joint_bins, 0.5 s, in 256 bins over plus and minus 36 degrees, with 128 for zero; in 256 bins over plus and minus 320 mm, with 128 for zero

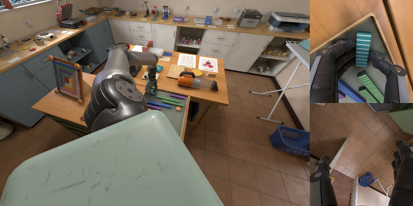R joints -3 135 20 123 -72 44 50, 390 -358 442, 0 0 -100, 0 100 0, 126, tips 0 -75 145, 23 74 147, 0 74 147, -23 74 147. L joints 47 79 -75 61 -64 5 -96, 361 691 23, -3 0 -100, 98 20 -3, 23, tips 0 23 145, 23 -18 147, 0 -18 147, -23 -19 147. Torso joints 867. Base. Head 64 52. Camera 85 68 728, 27 55 -79, 90 -44 0

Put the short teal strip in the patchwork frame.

129 128 128 128 128 128 128 255 128 128 128 128 128 128 128 128 128 128 128 128 134 138 133 141 117 125 131 13 128 125 127 128 129 127 128 129 127 128 129 127 128 128 128 128 128 128
